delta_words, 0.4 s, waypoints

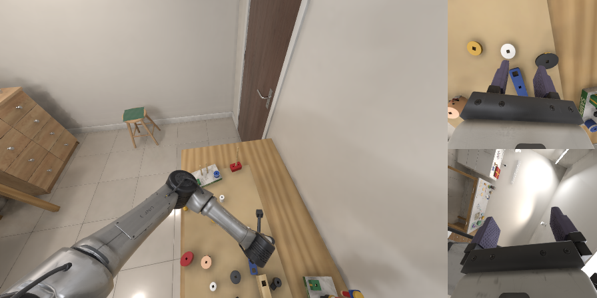R 83 -156 -465, -81 20 -56, 15 -84 -52, 94. L 137 735 112, 12 93 35, 94 0 -34, 47. Base. Head 25 51. Camera 832, 0 78 63, 100 0 0

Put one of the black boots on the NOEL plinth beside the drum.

R right 0 L right 80 down 1 near 142 tipnear 5 cw 21 tipleft 3 B500500500
